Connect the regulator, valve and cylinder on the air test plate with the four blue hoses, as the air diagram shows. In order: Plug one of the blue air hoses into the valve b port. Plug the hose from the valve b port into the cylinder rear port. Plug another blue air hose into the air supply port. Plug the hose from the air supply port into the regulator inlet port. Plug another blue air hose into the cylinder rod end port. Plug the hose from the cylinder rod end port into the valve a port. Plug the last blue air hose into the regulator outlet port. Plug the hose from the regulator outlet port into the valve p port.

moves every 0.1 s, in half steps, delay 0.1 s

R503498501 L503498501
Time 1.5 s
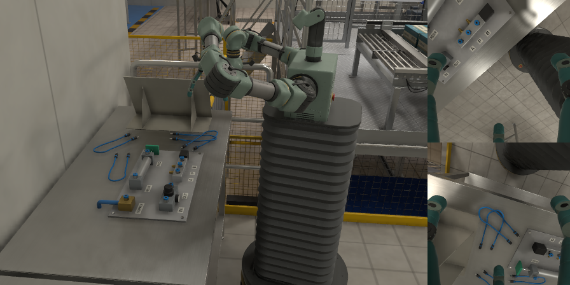C528 R522663701500600500468500405142t500418647i571541647m429541647e542622766 L497640626500600500531500595142t500582647i571459647m429459647e508605561

R504494512501498502500
R504486525500492504500
R507474553501484506500
R509460583501476511500
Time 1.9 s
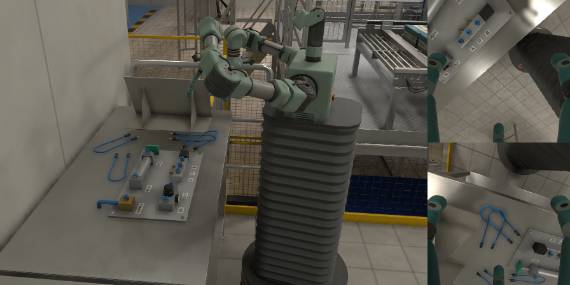C528 R522662703499600500470500405142t500418647i571541647m429541647e543621767 L497640626500600500531500595142t500582647i571459647m429459647e508605561

R511448612503468514500
R512440631504462516500
R512436640507458517500
R511434643507458519500
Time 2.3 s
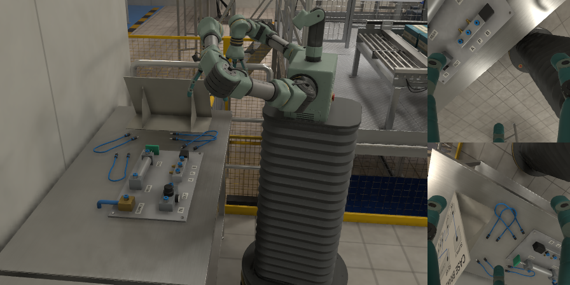C528 R523653724490600501491500400142t500418647i571541647m429541647e558615780 L497640626500600500531500595142t500582647i571459647m429459647e508605561

R511432643509458518500
R510432641511458517500
R509436635513460516500
R509442626513462516500
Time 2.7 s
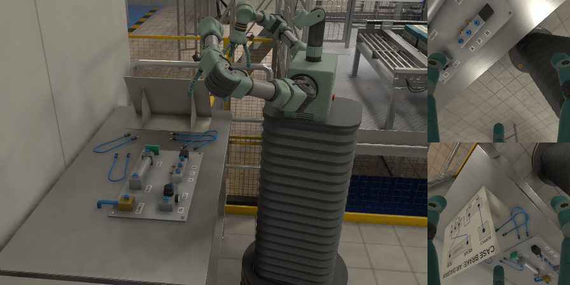C528 R524642746480598501514504401142t500418647i571541647m429541647e582609792 L497640627500600500531500595142t500582647i571459647m429459647e508605561

R508452602511470512500
R507464575509478509500
R506476542505486506500
hold
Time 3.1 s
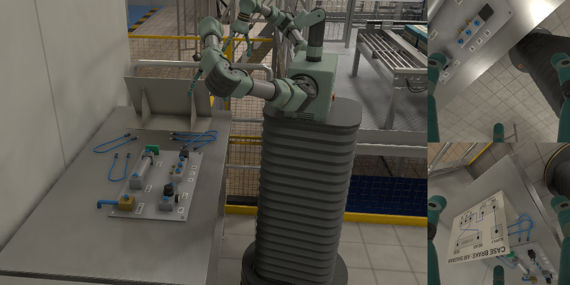C528 R525633767472596502533512406142t500418647i571541647m429541647e596608796 L497640627500600500531500595142t500582647i571459647m429459647e508605561

hold
hold
hold
R502498499
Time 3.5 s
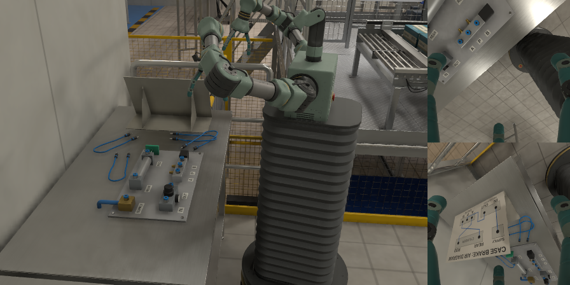C528 R525632768471596503535513407142t500418647i571541647m429541647e598608797 L497640627500600500531500595142t500582647i571459647m429459647e508605562

R504496498
hold
R504494495
hold
R503496496
hold
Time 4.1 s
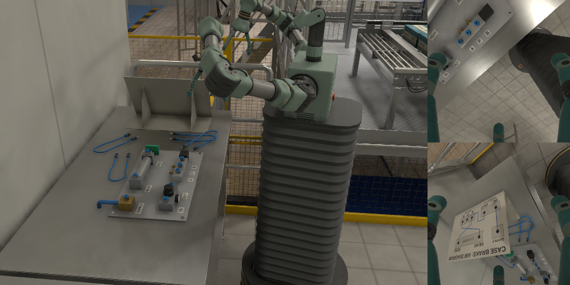C528 R526632768471596503535513407142t500418647i571541647m429541647e597608797 L497640627500600500531500595142t500582647i571459647m429459647e508605562

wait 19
B500502500
B500508500
B500517499
B500526498
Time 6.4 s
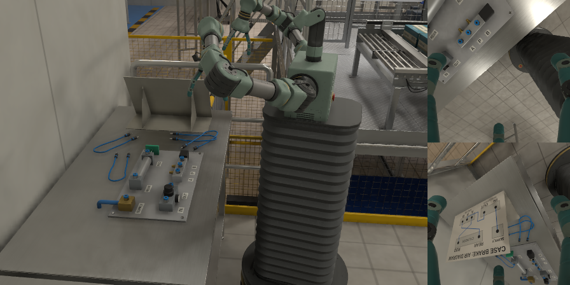C528 R525632768471596502535513407142t500418647i571541647m429541647e597608795 L497639626500600500531500595142t500582647i571459647m429459647e508605560

B500535498
B500543498
B500550497
B500556497
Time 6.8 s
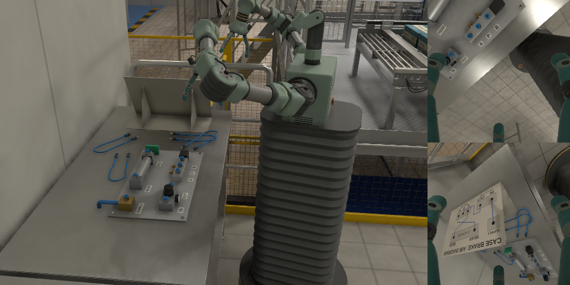C528 R521632754471596503534513407142t500418647i571541647m429541647e593608782 L492640613500600500532500595142t500582647i571459647m429459647e503605547

B500561497
B500565496
B500567496
L503498496 B500568496
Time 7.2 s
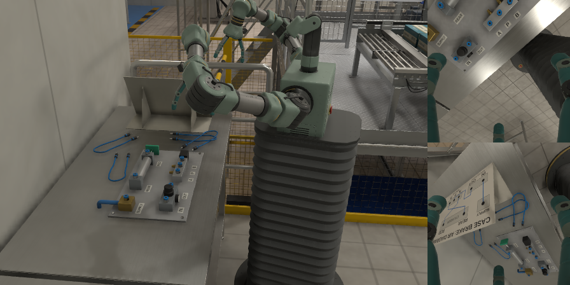C528 R514632731471596503533513407142t500418647i571541647m429541647e587608758 L484640590500600500533500595142t500582647i571459647m429459647e494605525

B501568496
B501566496
B500564497
B500560497
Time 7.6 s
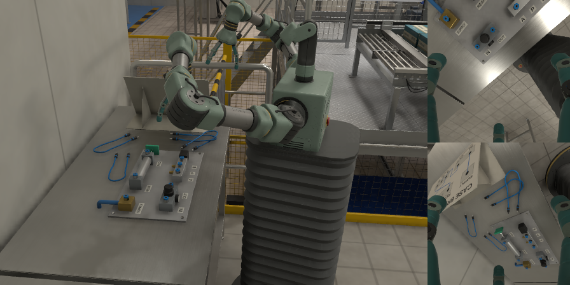C528 R506632705471596504532513406142t500418647i571541647m429541647e579608732 L474640564500600500534500594142t500582647i571459647m429459647e483605499

B500555497
B500548497
B500541498
B500533498
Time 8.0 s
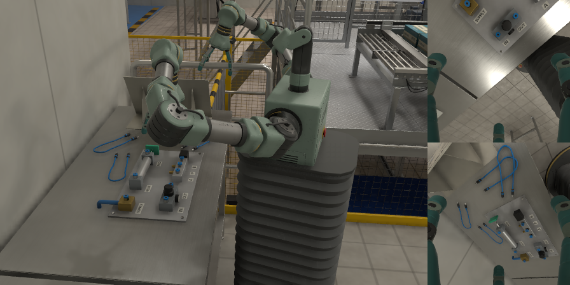C528 R499632685471596504532514406142t500418647i571541647m429541647e572608709 L466640545500600501535499594142t500582647i571459647m429459647e474605478

B500524499
B500515499
hold
hold
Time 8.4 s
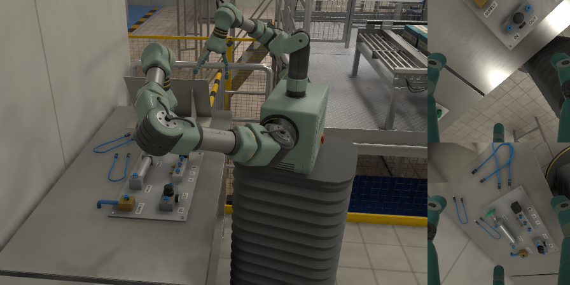C528 R495632673471596504531514406142t500418647i571541647m429541647e569608699 L461640533500600501535499594142t500582647i571459647m429459647e470605468

hold
B500500500
hold
L502502495502502499500
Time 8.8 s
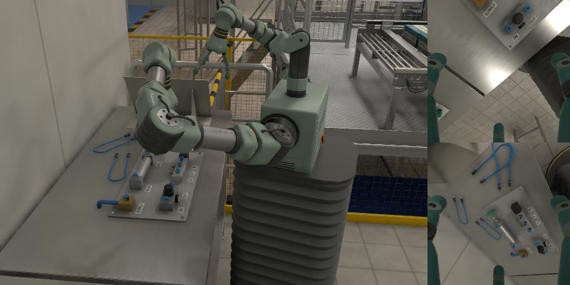C528 R496632674471596504531513406142t500418647i571541647m429541647e568608699 L462639534500600500535500594142t500582647i571459647m429459647e470605468

L505502497503504496500
L509504504506506495500e499504498
L512504510508506494500e501504497
L514506511507508492500e500506496
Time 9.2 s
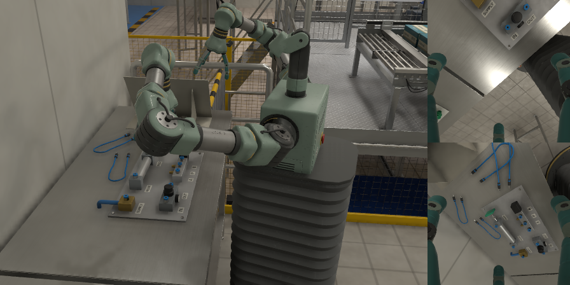C528 R495632673471596504531513406142t500418647i571541647m429541647e568608699 L462640534502600502537498593142t500582647i571459647m429459647e469605467

L517508511509508491500e498508496
L518508513512510489500e498510496
L521510514516510487500e501510493
L524510517517512485500e501512493
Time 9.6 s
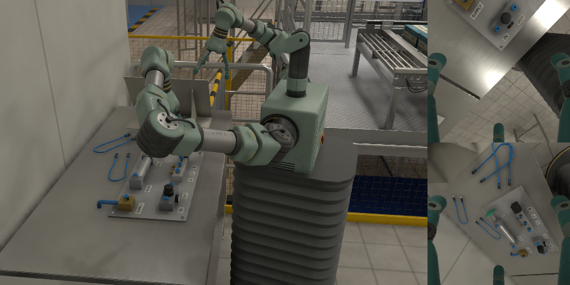C528 R495632673471596504531513406142t500418647i571541647m429541647e568608699 L465642536508599507541490591142t500582647i571459647m429459647e470606466

L528508519519512484500e501512493
L531504525522512482500e499514494
L535502529525510478500e500514491
L537500533528508476500e501516488
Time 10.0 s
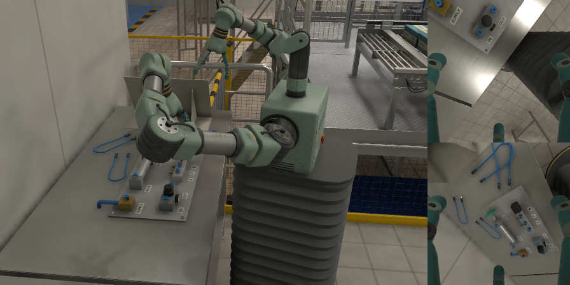C528 R495632673471596504531513406142t500418647i571541647m429541647e568608699 L469643540517597515546478586142t500582647i571459647m429459647e470609464

L540496533530506475500e502518487
L541490535533504472500e502518487
L543484539534502471500e502518487
L542474541537500467500e502518487
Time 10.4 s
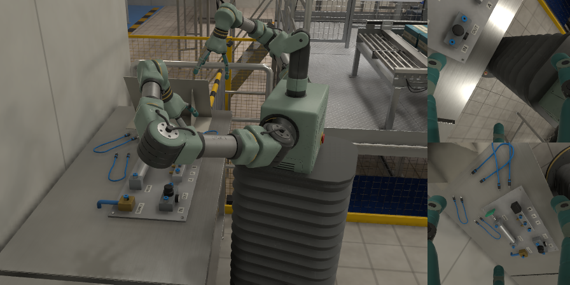C528 R495632673471596504531513406142t500418647i571541647m429541647e568608699 L476643547534588532545455577142t500582647i571459647m429459647e471611462

L538468543539496466500e503522485
L535460545541492463500e505522484
L528452546542486460500e507520483
L520444546543482457500e507522483
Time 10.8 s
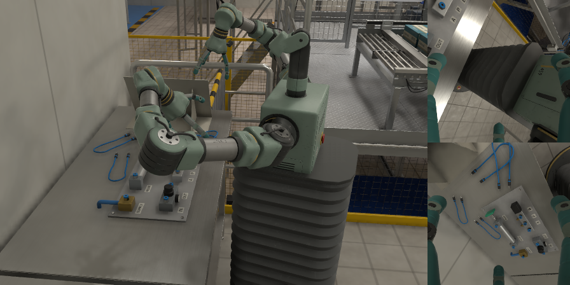C528 R495632673471596504531513406142t500418647i571541647m429541647e568608699 L484638556549570552532430564142t500582647i571459647m429459647e472614459

L507436544542476456500e507524483
L494432541541472454500e508526480
L481430537539466453500e509524482
L466430534537462449500e509524482
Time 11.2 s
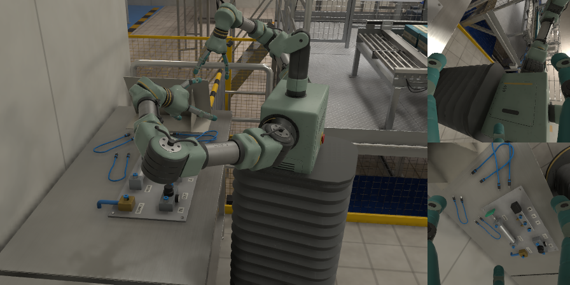C528 R495632673471596504531513406142t500418647i571541647m429541647e568608699 L486628564556544571507413548142t500582647i571459647m429459647e473618456

L451436528534460448500e510522481
L438442523530458446500e508524485
L425454516526456446500e508526485
L418468511522454446500e507526487
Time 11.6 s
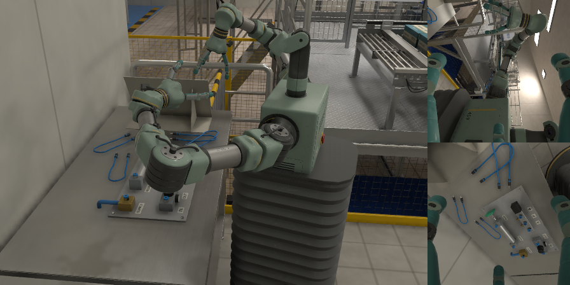C528 R495632673471596504531513406142t500418647i571541647m429541647e568608699 L477614571543506590465409523142t500582647i571459647m429459647e475622452

L413484507517454446500e507524487
L411504503511454447500e506520490
L412520500505454448500e504522491
L413540498497456450500e502522495
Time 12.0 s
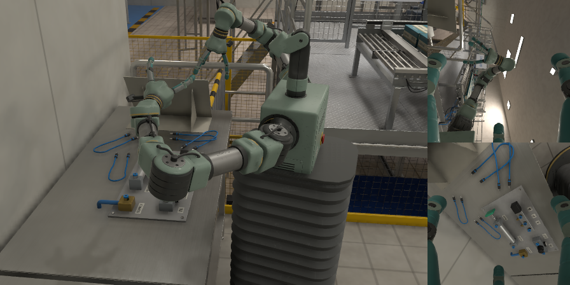C528 R495632673471596504531513406142t500418647i571541647m429541647e568608699 L460610573515486598434425499142t500582647i571459647m429459647e477626450

L417556496490456451500e501516497
L420574494482458453500
L426590491473458453500
L430602487465460455500e492510506
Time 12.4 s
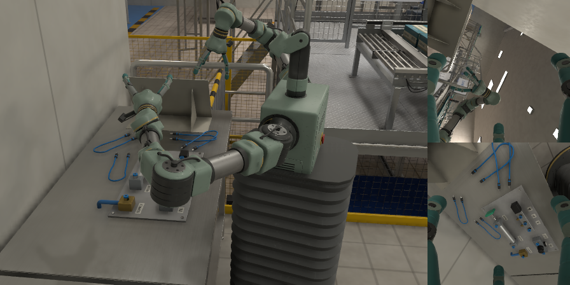C528 R495632673471596504531513406142t500418647i571541647m429541647e568608699 L446617573487488598418445483142t500582647i571459647m429459647e478629448

L438608480461462459500e489508510
L449610475456466462500e487504514
L458608468453468466500e487500514
L469602462450472469500e486494516
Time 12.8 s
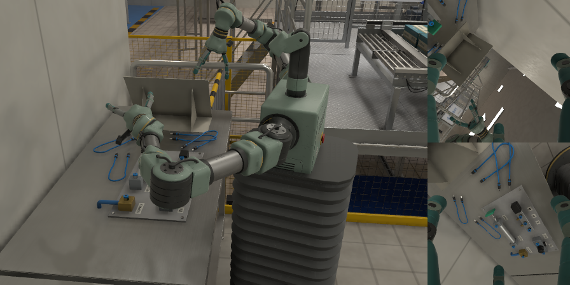C528 R495632673471596504531513406142t500418647i571541647m429541647e568608699 L431639569463519591411465471142t500582647i571459647m429459647e477630449

L480594456449478472500e486494516
L489586452448482473500e483494520
L498578449448486473500e483492520
L508572446449488475500e483492520
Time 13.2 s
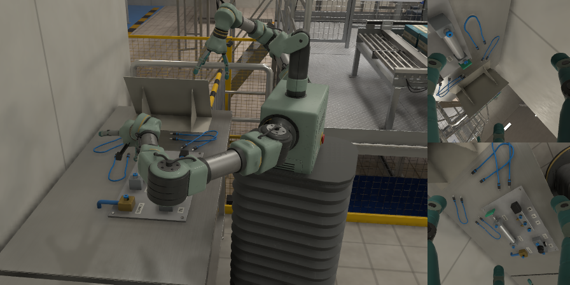C528 R495632673471596504531513406142t500418647i571541647m429541647e568608699 L426656563457548576410471467142t500582647i571459647m429459647e475630451

L515566443451492476500e485494519
L521556442452496477500e485496519
L524550442452500477500e485492519
L529542442453504479500e485494519
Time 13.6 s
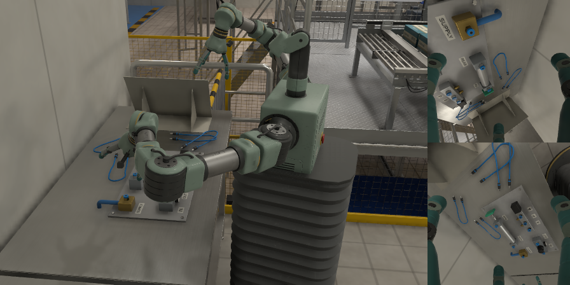C528 R495632673471596504531513406142t500418647i571541647m429541647e568608699 L428672551463578551408476470142t500582647i571459647m429459647e473629454

L529534442456506480500e487492518
L530524444459508481500e487494518
L530518446461508482500e487496518
L530512449464510483500e487498518
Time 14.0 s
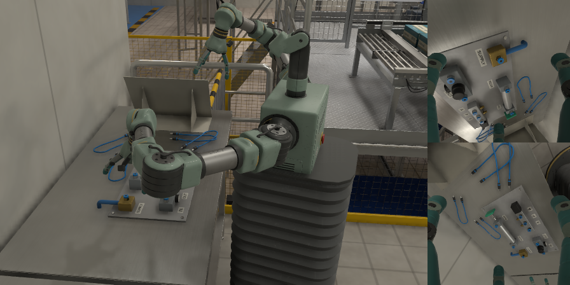C528 R495632673471596504531513406142t500418647i571541647m429541647e568608699 L432679541474591532405480477142t500582647i571459647m429459647e471628456

L527508452467512484500e489494517
L524506456468514485500e487498518
L522502459471514488500e489496517
L521496462474514489500e491494514
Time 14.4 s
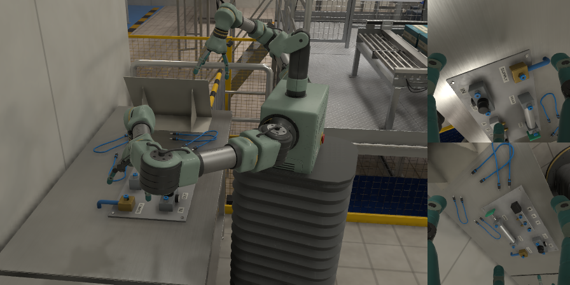C528 R495632673471596504531513406142t500418647i571541647m429541647e568608699 L438682531486599510401488489142t500582647i571459647m429459647e469627458

L518496466477514490500e491496514
L516494469479514490500e491498514
L513492473482512491500e491498514
L509492475483512493500e492500511
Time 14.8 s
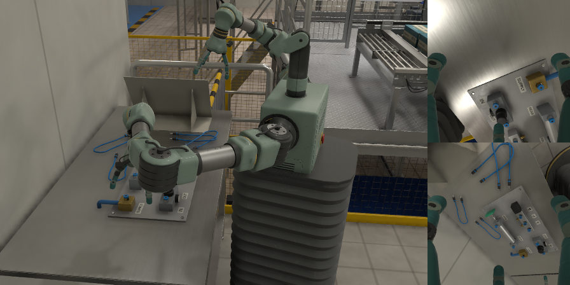C528 R495632673471596504531513406142t500418647i571541647m429541647e568608699 L441682525493600497400492498142t500582647i571459647m429459647e468626460

L510492479486510494500e492502511
L509492482488510495500
L506494486490508494500
L505494488491506496500
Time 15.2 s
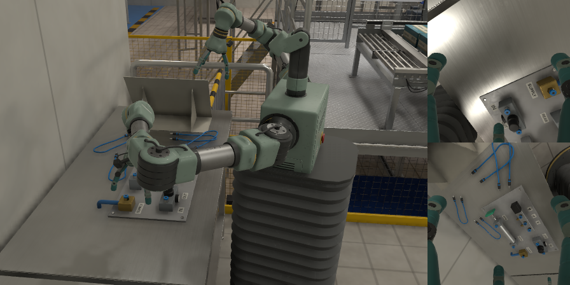C528 R495632673471596504531513406142t500418647i571541647m429541647e568608699 L443681520497599487400497506142t500582647i571459647m429459647e468626461

L504496491494504497500
L503496494
hold
hold
